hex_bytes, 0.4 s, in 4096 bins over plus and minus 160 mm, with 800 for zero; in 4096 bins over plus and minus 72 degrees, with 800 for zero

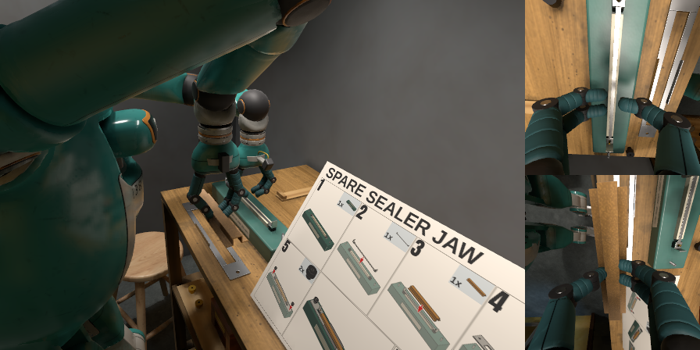R -74 338 551, 0 100 0, 87 0 49, 13, tips 0 -15 145, 12 14 145, -12 14 145. L -11 402 733, 0 100 0, -87 0 -49, 14, tips 0 16 129, 12 -15 130, -12 -15 130. Base. Camera 486, 2 42 91, 100 -5 0

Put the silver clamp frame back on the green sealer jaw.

800800800800800800FFF80080080080080080080080080053E9A1674800800800E49800800800800800800800800800800800800
